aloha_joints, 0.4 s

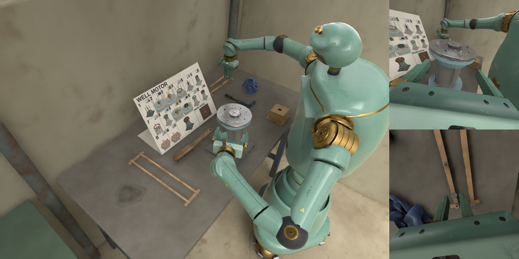R joints 78 65 -78 63 -123 94 -94, 511 -551 36, 0 0 -100, 90 -44 0, 24. L joints 36 58 -36 116 152 -61 122, 407 119 199, -3 -99 -14, -100 3 0, 108. Torso joints 280. Base. Camera 374 871 952, 18 -69 -70, -97 -24 -1
[0.625, 1.009, -0.635, 2.029, 2.661, -1.072, 2.122, 0.98, 1.353, 1.131, -1.360, 1.105, -2.146, 1.643, -1.644, 0.22, 0.280, 0.000, 0.000, 0.000]

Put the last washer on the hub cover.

[0.625, 1.009, -0.635, 2.029, 2.661, -1.072, 2.122, 0.98, 1.329, 1.123, -1.356, 1.096, -2.136, 1.614, -1.633, 0.22, 0.280, 0.000, 0.000, 0.000]
